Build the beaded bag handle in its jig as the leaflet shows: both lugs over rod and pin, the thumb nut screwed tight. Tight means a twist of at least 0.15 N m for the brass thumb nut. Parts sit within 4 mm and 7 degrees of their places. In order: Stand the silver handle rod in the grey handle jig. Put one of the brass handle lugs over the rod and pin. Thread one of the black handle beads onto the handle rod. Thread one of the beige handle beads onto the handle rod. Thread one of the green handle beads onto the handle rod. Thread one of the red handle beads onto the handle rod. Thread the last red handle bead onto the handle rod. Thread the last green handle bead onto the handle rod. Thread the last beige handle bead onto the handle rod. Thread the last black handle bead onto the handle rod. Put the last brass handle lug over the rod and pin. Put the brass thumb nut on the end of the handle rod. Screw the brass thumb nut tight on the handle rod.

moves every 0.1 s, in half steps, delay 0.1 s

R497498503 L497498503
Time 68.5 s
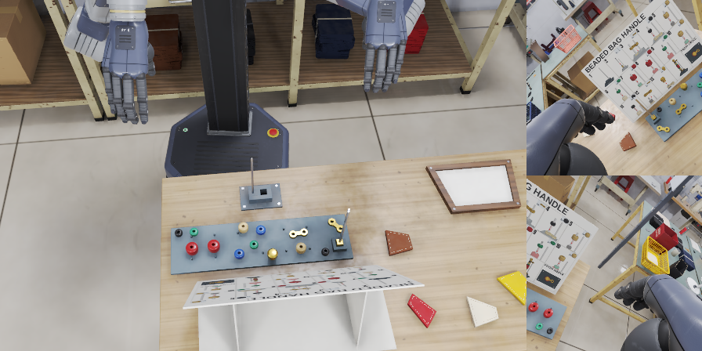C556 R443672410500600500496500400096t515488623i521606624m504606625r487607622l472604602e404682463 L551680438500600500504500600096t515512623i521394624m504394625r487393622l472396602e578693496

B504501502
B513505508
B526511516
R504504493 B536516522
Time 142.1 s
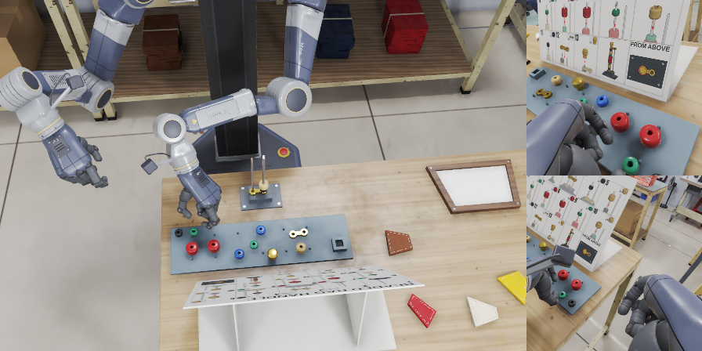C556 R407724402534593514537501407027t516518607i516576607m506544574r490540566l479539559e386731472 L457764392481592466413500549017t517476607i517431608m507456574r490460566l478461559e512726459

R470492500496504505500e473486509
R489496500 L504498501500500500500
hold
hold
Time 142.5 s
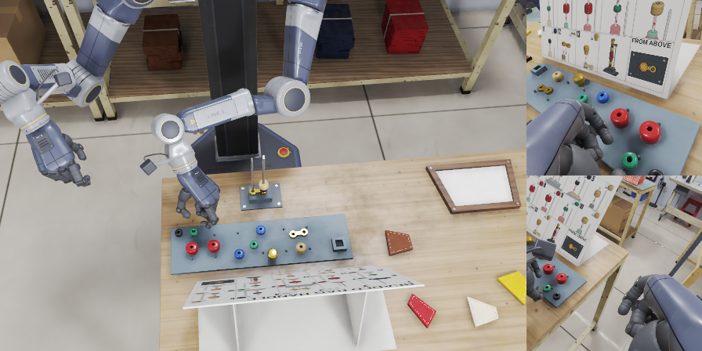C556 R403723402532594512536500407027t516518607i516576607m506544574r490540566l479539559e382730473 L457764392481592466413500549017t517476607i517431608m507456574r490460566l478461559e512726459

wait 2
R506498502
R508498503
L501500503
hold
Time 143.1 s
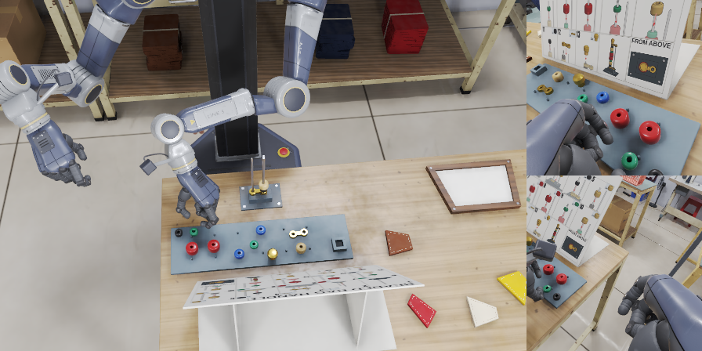C556 R403723402532594512535500407027t516518607i516576607m506544574r490540566l479539559e382730473 L457764392481592466413500549017t517476607i517431608m507456574r490460566l478461559e512726459

hold
hold
L499514491
L496530482
L495532483
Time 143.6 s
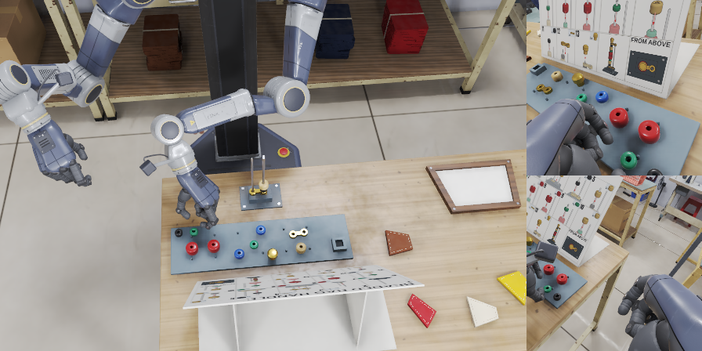C556 R403723402532594512536500407027t516518607i516576607m506544574r490540566l479539559e382730473 L457767391481592466413500549017t517476607i517431608m507456574r490460566l478461559e510726459

L498524493
L503512499
hold
hold
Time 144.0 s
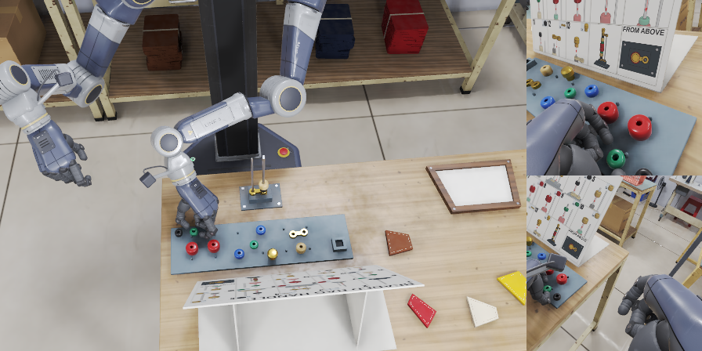C556 R403723402532594512536500407027t516518607i516576607m506544574r490540566l479539559e382730473 L456771389481592466413500549017t517476607i517431608m507456574r490460566l478461559e510726459

Lt501496500i501505500
Lt501495500
Li501506500
Li500506500
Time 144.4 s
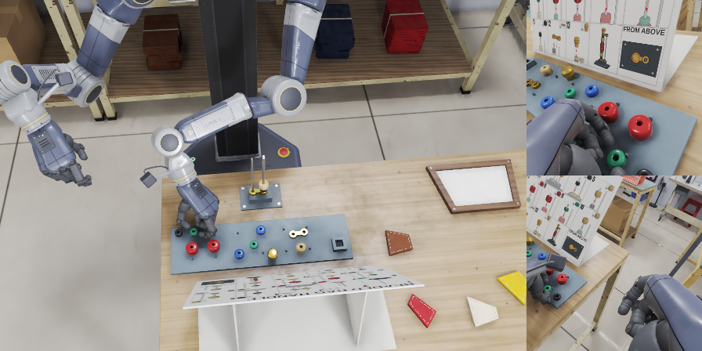C556 R403723402532594512536500407027t516518607i516576607m506544574r490540566l479539559e382730473 L456771389481592466413500549012t518472607i518435608m507456574r490460566l478461559e510726459

Lt500498500i500505500
Lt500498500i501506500
Lt500499500i500501500
L501500503t500499499i501503498m500500499r500500499
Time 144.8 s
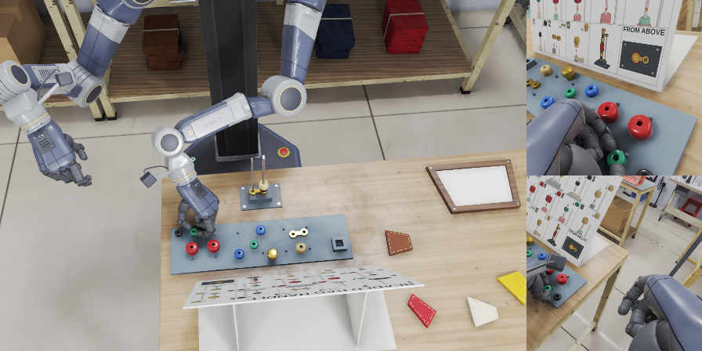C556 R403723402532594512536500407027t516518607i516576607m506544574r490540566l479539559e382730473 L456771389481592466413500549008t518471607i518440609m507456574r490460566l478461559e510726459

Lt500497498i501504497m500500497r500500497l501500497
hold
Lt500496498i501506497m500500497r500500497
Lm500500497r500500497l501500498
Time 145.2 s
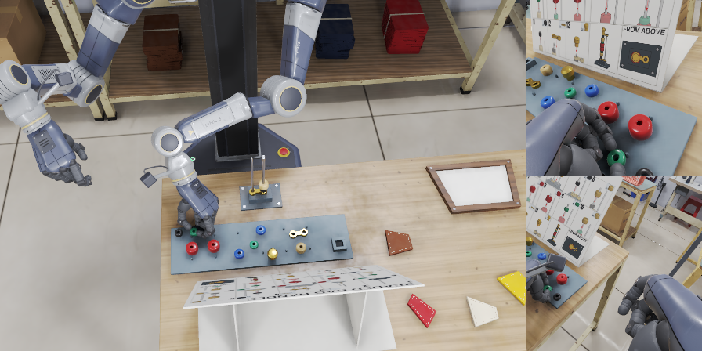C556 R403723402532594512536500407027t516518607i516576607m506544574r490540566l479539559e382730473 L456771389481592466413500549007t518470607i519439609m507456571r490460563l479461557e510726459

Lm500500497l500500498
L502494501m500500497r500500497l500500498
L503476503
L509454505m500500497r500499498l500499498e513492488
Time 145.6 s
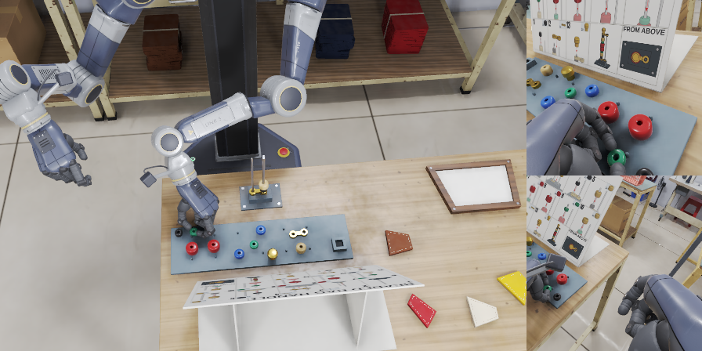C556 R403723402532594512536500407027t516518607i516576607m506544574r490540566l479539559e382730473 L456770389481592466413500549007t518470607i519439609m507456568r490460560l479461554e510726459

L527438508500510500500
L546432513500520500500
L560428516500524500500m500499499r500499499l500499499
L568422517500526500500
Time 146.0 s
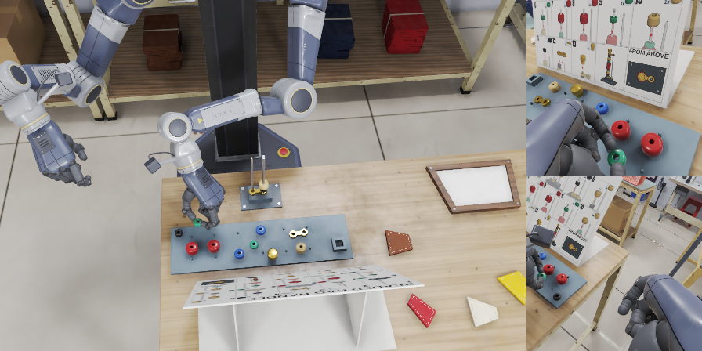C556 R403723402533594512536500407027t516518607i516576607m506544574r490540566l479539559e382730473 L463757391477592468418500557007t518470607i519439609m507456565r490459559l478460553e522728459

L570418517500530500500
R501498503 L571418522500530500500e569508510
L569422532500530500500e565506513
L570428543500530500500e561508520
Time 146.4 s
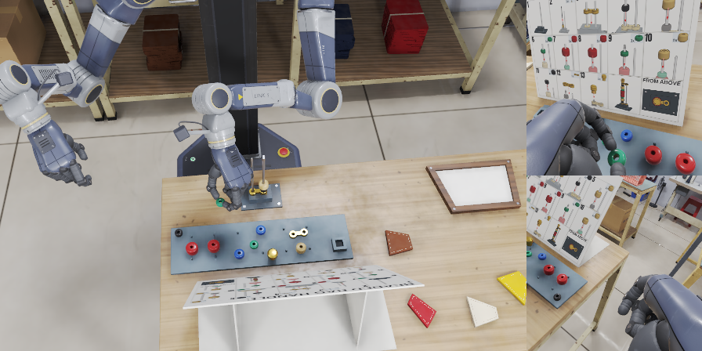C556 R403723402533594512536500407027t516518607i516576607m506544574r490540566l479539559e382730473 L478739395471592474432500574007t518470607i519439609m507455565r490458558l478459552e537731462

L566436558500530500500e554512526
L562444570500528500500e547512530
L553458564500524500500
L545474553500520500500
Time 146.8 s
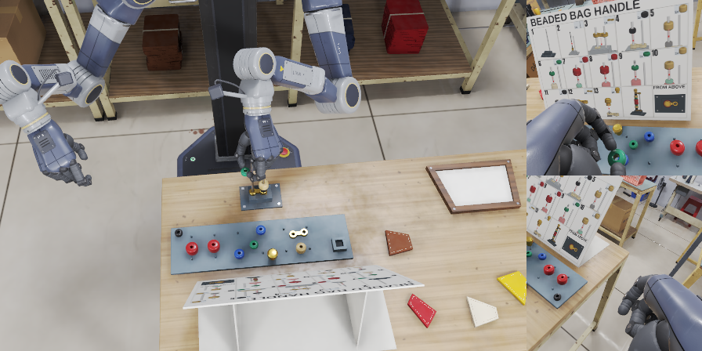C556 R403723402533594512536500407027t516518607i516576607m506544574r490540566l479539559e382730473 L491726408466592480450500587007t518470607i519439609m507455565r490458558l478459552e547734469

L537496539
L528512527502504501500
L516512514
hold
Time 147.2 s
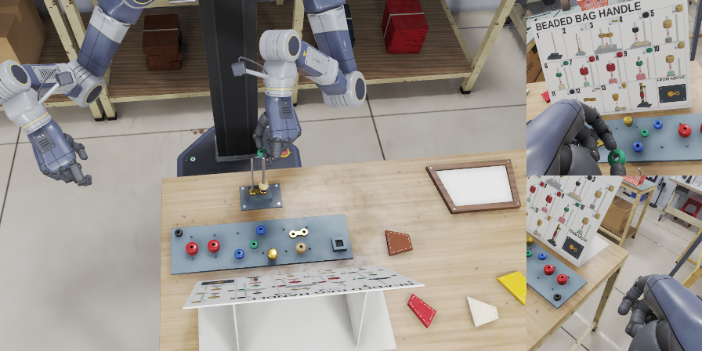C556 R403723402532594512536500407027t516518607i516576607m506544574r490540566l479539559e382730473 L498726416464592483456500590007t518470607i519439609m507455565r490458558l478459552e550737476

hold
hold
hold
L503500503
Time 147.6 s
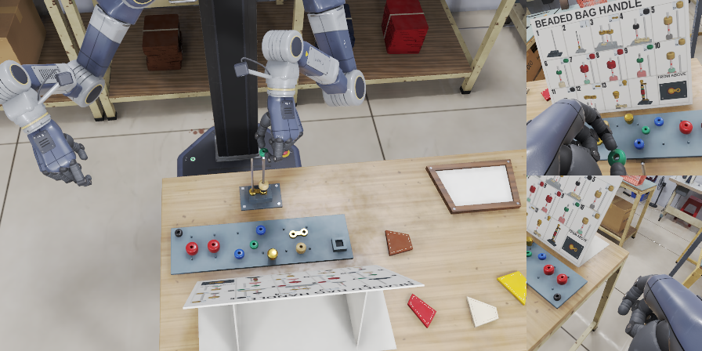C556 R403723402532594512536500407027t516518607i516576607m506544574r490540566l479539559e382730473 L498726416464592483456499590007t518470607i519439609m507455565r490458558l478459552e550737476

hold
L503500503
hold
hold
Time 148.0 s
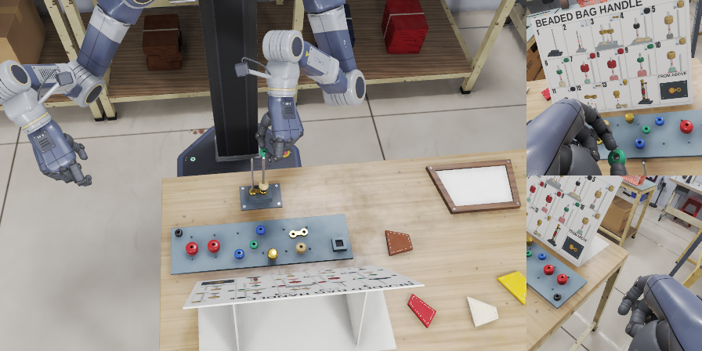C556 R403723402532594512536500407027t516518607i516576607m506544574r490540566l479539559e382730473 L499726416464592483456499590007t518470607i519439609m507455565r490458558l478459552e550738477

L502502501
L501504498
L500506500
L501508503
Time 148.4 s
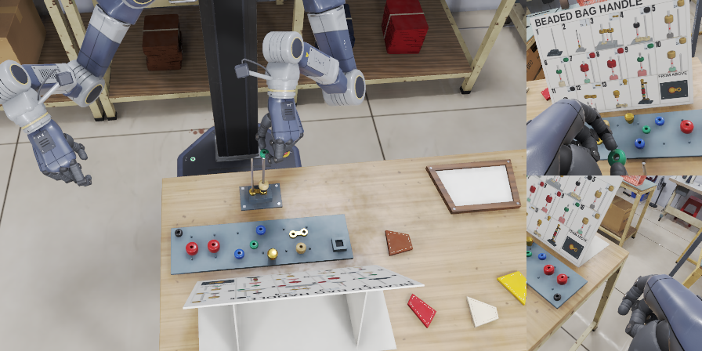C556 R403723402532594512536500407027t516518607i516576607m506544574r490540566l479539559e382730473 L499727416464592483457499590007t518470607i519439609m507455565r490458558l478459552e550738478

L503514503
L503520503
L501534503
L502548501
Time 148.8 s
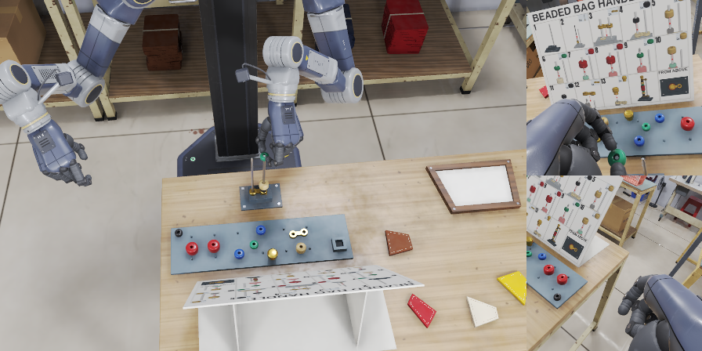C556 R403723402532594512536500407027t516518607i516576607m506544574r490540566l479539559e382730473 L499732416464592483456499590007t518470607i519439609m507455565r490458558l478459552e549741483

L499560502e485524565
L499566502
L500570500
L500568500
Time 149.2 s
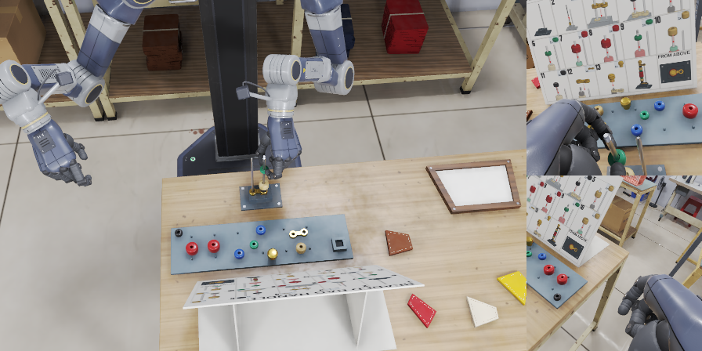C556 R403723402532594512536500407027t516518607i516576607m506544574r490540566l479539559e382730473 L499747415464592484457499590007t518470607i519439609m507455565r490458558l478459552e543746499

L501554503
L503538503t500497498i500505498
L503520503t500499499i500502499
Lt500501500i500499500
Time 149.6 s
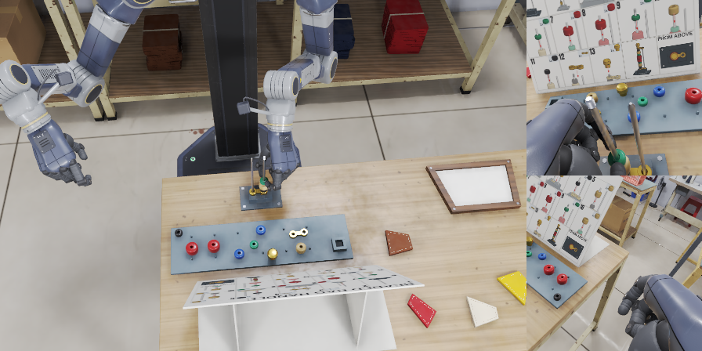C556 R403723402532594512536500407027t516518607i516576607m506544574r490540566l479539559e382730473 L498756415464592483457499590007t518470607i518439609m507455565r490458558l478459552e535748510

L504500501t500503500i501498500
Lt500504501i500496500
Lt499507500i499491499m500501502r500500502l500500502
Lt499504499m500501505r500501504l501502503
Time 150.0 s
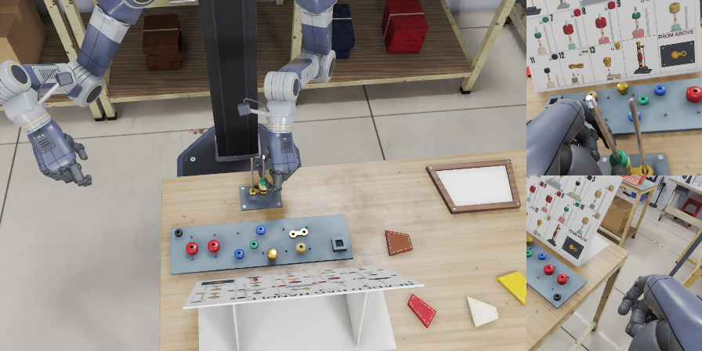C556 R403723402532594512536500407027t516518607i516576607m506544574r490540566l479539559e382730473 L499756415464592483456499590014t518474608i518435608m507456565r490458558l478459552e535748510

Li499496499m500501507l501502503
Lm500500506r500500504l500501502
Lm500500504r500499503l500500502
Lr500500502
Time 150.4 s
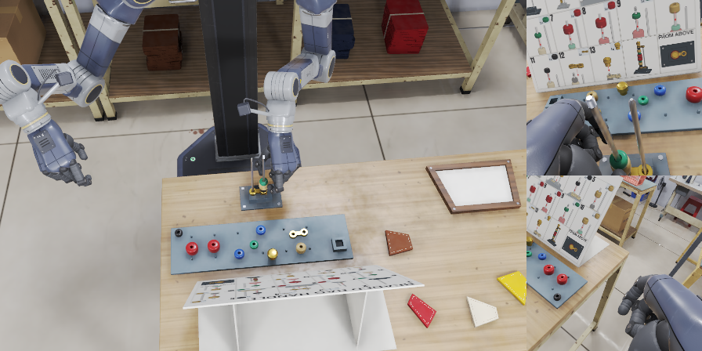C556 R403723402532594512536500407027t516518607i516576607m506544574r490540566l479539559e382730473 L499756415464592483456499590018t517476606i517430607m507457573r490459563l478461556e535748510

Lm500500502r500500502l500500502
hold
L505498504r500500502l500500502
L522488510r500501501
L539476514500498500500t499503500i499496500
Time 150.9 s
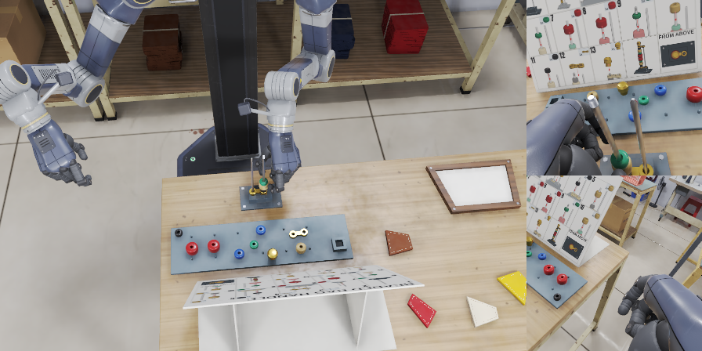C556 R403723402532594512536500407027t516518607i516576607m506544574r490540566l479539559e382730473 L501755416464592483456500590018t517476606i517430607m507457574r490459566l478461559e533748511

L546462491501496498500l501500501
L545450463501494496500e583486407
L547442443503490497500t500501500
L544438433503490499500
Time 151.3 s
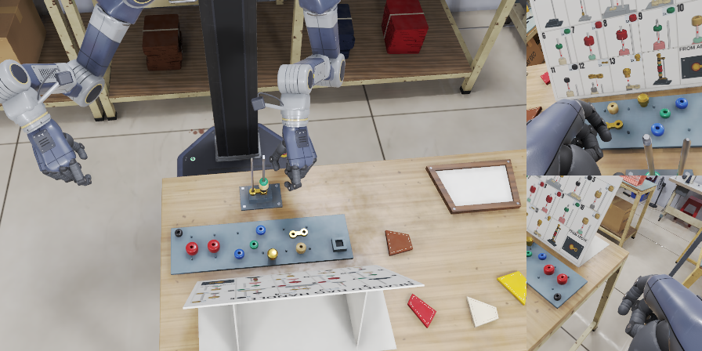C556 R403723402532594512536500407027t516518607i516576607m506544574r490540566l479539559e382730473 L510745410467593483452499588023t516479606i516426608m507457575r490460566l479461560e546745496

L530444424501488496500
L508456415501484496500
L469490427501482496500
L433528450501484496500e472472437
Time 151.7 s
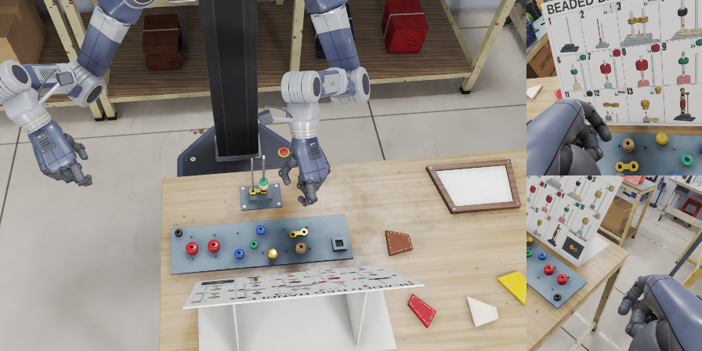C556 R404723402532594512536500407027t516518607i516576607m506544574r490540566l479539559e382730473 L512737392471594481443499582023t517479606i516426608m507457575r490460566l479461560e552735473

L414552468501486496500
L410558478501488496500
L410560484501490496500
L412560485499490497500
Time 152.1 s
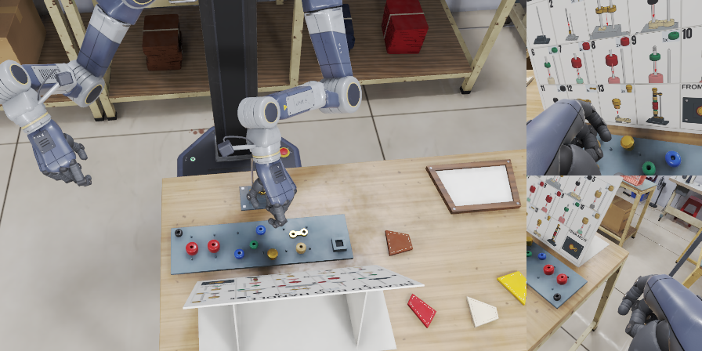C556 R403723402532594512536500407027t516518607i516576607m506544574r490540566l479539559e382730473 L493749386476595480435499576023t517479606i516426608m507457575r490460566l479461560e542732465

L414560485501488498500e441482468
L416560486501488498500e436476466
L428546486501492498500
L447532493501494498500
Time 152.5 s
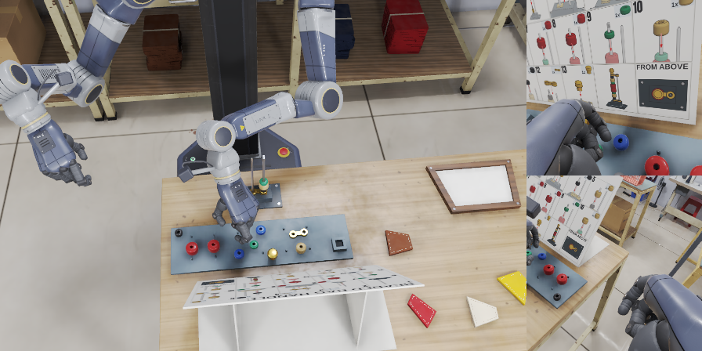C556 R403723402532594512536500407027t516518607i516576607m506544574r490540566l479539559e382730473 L475762382479596479429500571023t517479606i516426608m507457575r490460566l479461560e528728458

L473516499
L493504502
hold
hold
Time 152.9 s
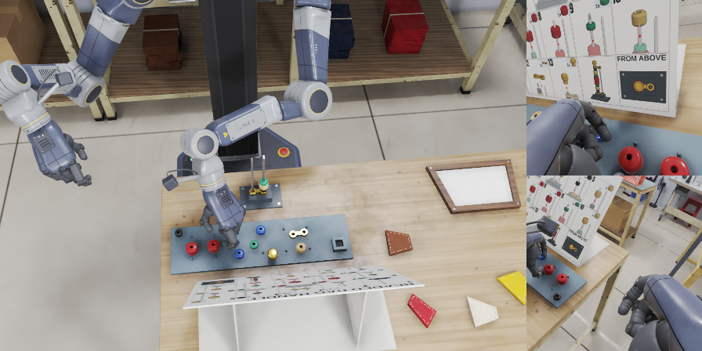C556 R403723402532594512536500407027t516518607i516576607m506544574r490540566l479539559e382730473 L471764382480596479428500570023t517479606i516426608m507457575r490460566l479461560e525727457

L496510494
L490518488499500502500
L491520490
L497518497
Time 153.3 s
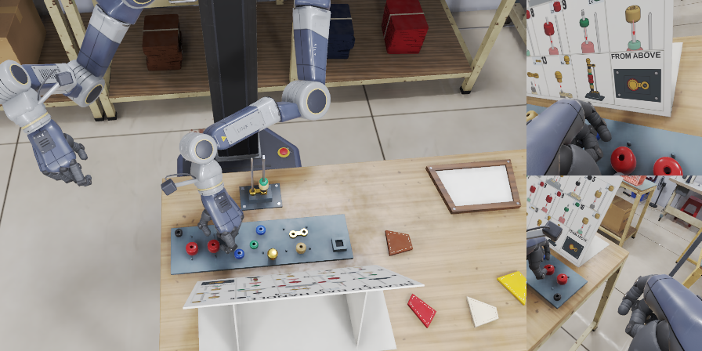C556 R403723402532594512536500407027t516518607i516576607m506544574r490540566l479539559e382730473 L469767379479596479428500570023t517479606i516426608m507457575r490460566l479461560e523726457

L500518500
L500516500
L502508501
hold
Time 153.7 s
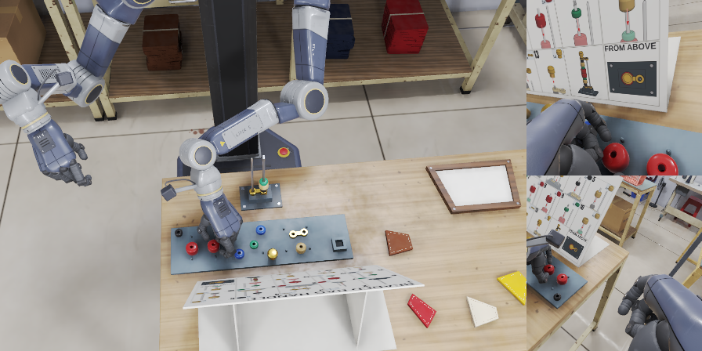C556 R403723402532594512536500407027t516518607i516576607m506544574r490540566l479539559e382730473 L469771379479596479428500570023t517479606i516426608m507457575r490460566l479461560e522727457

hold
L501500503t500496500i500504500
Lt501495500i501505500
Li501505500
Li501505500
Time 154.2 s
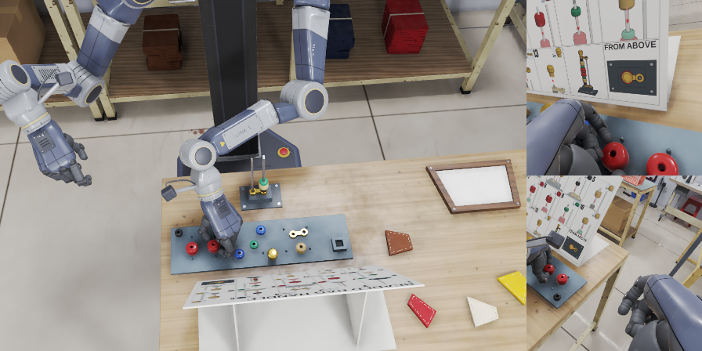C556 R403723402532594512536500407027t516518607i516576607m506544574r490540566l479539559e382730473 L469771379479596479428500570017t517475606i517431608m507457575r490460566l479461560e522727457

Lt500498500i500505500
Li500505500
Lt499501499i500501499
Lt500499498i501502498m500500497r500500498l500500498
